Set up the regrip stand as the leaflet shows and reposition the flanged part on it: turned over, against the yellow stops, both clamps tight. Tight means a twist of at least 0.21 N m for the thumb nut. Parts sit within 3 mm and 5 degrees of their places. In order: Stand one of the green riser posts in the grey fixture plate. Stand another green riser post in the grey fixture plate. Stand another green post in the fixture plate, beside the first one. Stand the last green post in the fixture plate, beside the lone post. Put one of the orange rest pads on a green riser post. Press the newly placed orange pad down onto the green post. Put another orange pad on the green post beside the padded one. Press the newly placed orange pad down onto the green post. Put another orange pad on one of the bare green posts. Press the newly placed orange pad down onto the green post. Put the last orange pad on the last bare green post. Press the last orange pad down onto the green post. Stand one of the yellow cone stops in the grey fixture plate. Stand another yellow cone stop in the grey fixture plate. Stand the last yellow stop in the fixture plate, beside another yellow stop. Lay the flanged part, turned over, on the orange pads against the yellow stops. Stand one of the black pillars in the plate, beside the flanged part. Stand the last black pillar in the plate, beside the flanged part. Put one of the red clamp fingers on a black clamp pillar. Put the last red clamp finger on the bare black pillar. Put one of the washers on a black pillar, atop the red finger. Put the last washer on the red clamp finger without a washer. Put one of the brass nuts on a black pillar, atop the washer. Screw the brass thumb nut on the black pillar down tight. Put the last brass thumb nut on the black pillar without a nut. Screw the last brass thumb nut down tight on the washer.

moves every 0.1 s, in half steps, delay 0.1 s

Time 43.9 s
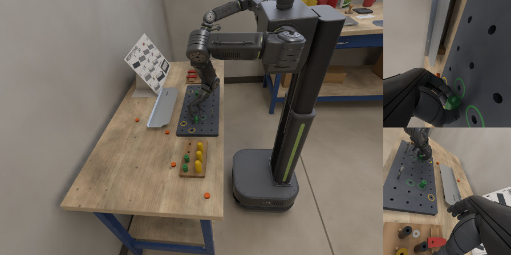C542 R505637575500600500433500426080t513490603i518589604m503590605r489590602l476588586e591580607 L487675461501581441600501502019t513478605i520446607m505446606r492466555l482467550e501576446

Lt502482495i499508497m500508497r500500497l501500498
L502498498t502482494i499509497
L502476498m500508497l501500498
L502454498502500498500t501483495r500500498l500500498
L500450500516500500500t501488497i499507498m499506498r500500498
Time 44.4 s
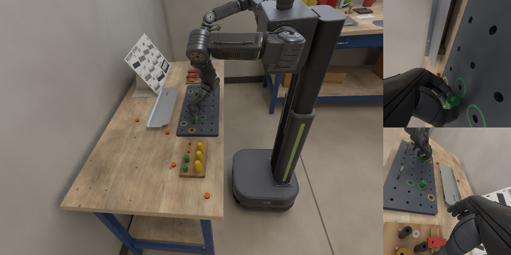C542 R505637574500600500433500426080t513490603i518589604m503590605r489590602l476588586e591580607 L487673461501581441600500502016t513475604i520447606m506448605r492466552l483467547e501575445

L500464498532500500500r500500498l500500498
L498480498548502500500r500500498e488474406
L497488496559502500500r500500498l500499498e489496380
L497492496563502498500r500500498e494512358
L499494494565502498500t501485495i499508497m500507497r500499498e503518353
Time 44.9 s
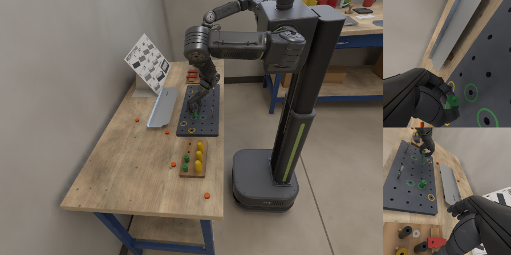C542 R505637575500600500433500426080t513490603i518589604m503590605r489590602l476588586e591580607 L487668461501592461600500501016t513476604i520447606m505448605r492466550l482467545e499568432

L499496496567502499500t501483495i499509497l500499499e515538351
L499496496566500501500m500508497e529556340
Re500504500 L499498496566500501500r499499499e545574338
L497500496566500501500i498509497e561586341
L497502494566502501500e575592356
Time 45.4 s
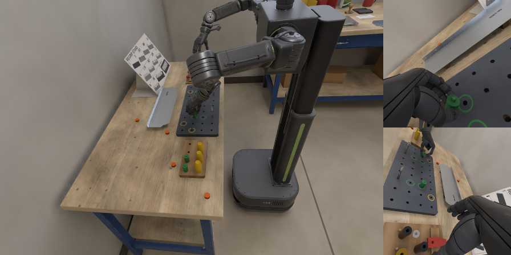C542 R505637574500600500433500426080t513490603i518589604m503590605r489590602l476588586e591580607 L486667463502600506600498500015t513476604i521447605m505448605r492465548l482465543e502576401

L495502493566502501500
L495502491566500503500
L495504493566500503500
L497504494566502501500
L497506496566502501500t502483494r500499500
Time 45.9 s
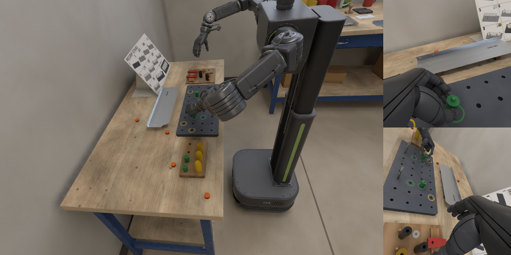C542 R505637574500600500433500426080t513490603i518589604m503590605r489590602l476588586e591580607 L485667464502584554600499498015t513476604i520447605m505448605r491465547l482465543e517592377

L499506494561502500500
L501508492550502501500
L501506492532500500500
hold
Lt502486496i499508498m500507497
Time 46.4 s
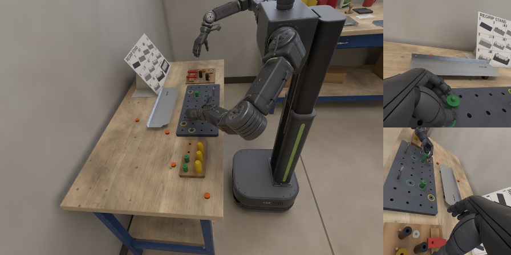C542 R505637574500600500433500426080t513490603i518589604m503590605r489590602l476588586e591580607 L484667465503560580600500496015t513476604i520447605m505448605r491464547l482465543e531605369

Lt502488497i499506498m500506497
hold
hold
Lm500505498
Le502506502
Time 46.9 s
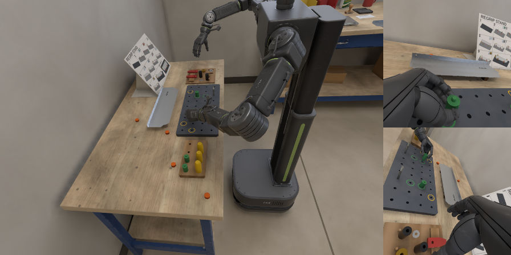C542 R505637574500600500433500426080t513490603i518589604m503590605r489590602l476588586e591580607 L484667465502559581600500497016t514477605i520447605m505448605r491464547l482465543e532607368

L502500500492500501500
L500502502486500502500e489494505
L500506502486500502500
L502508500
hold
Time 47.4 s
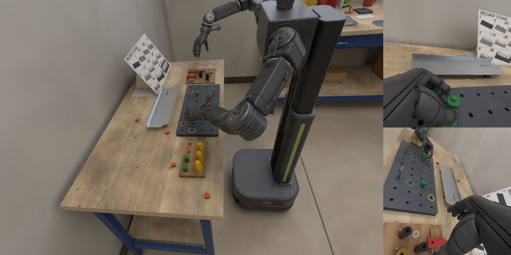C542 R505637574500600500433500426080t513490603i518589604m503590605r489590602l476588586e591580607 L484668465502564577600501497016t514477605i520447605m506448605r491464547l482465543e531606369

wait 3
L500500498
L501502496t500487496
hold
hold
L502502498
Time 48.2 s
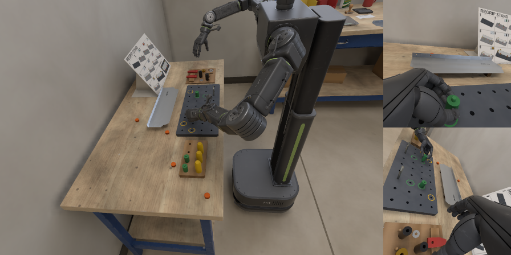C542 R505637574500600500433500426080t513490603i518589604m503590605r489590602l476588586e591580607 L484669465502565576600501497016t513476604i520447605m506448605r491464547l482465543e531607369

L502504498
L502506500
L502506500
hold
hold
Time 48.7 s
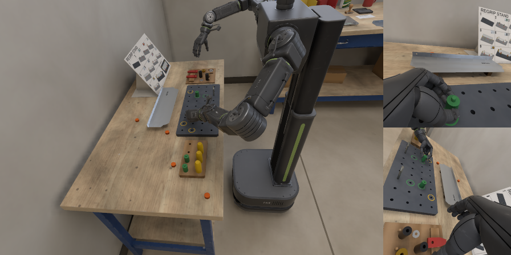C542 R505637574500600500433500426080t513490603i518589604m503590605r489590602l476588586e591580607 L484670465502565576600501497016t513476604i520447605m506448605r491464547l482465543e531607369

hold
L502504498
L502510498
L500514498
L500514498
hold
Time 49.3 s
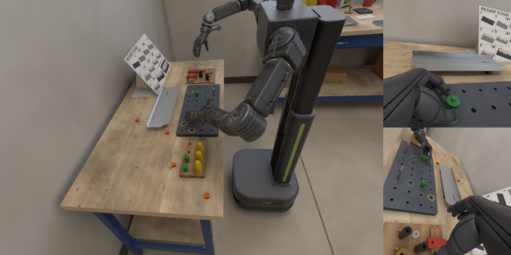C542 R505637574500600500433500426080t513490603i518589604m503590605r489590602l476588586e591580607 L484672465502565576600501497016t513476604i520447605m506448605r491464547l482465543e531609370

L502504498
hold
Lt501486496i499507498m499506498
Lt501485496i499508498m499507498
Lt501483495m499508497
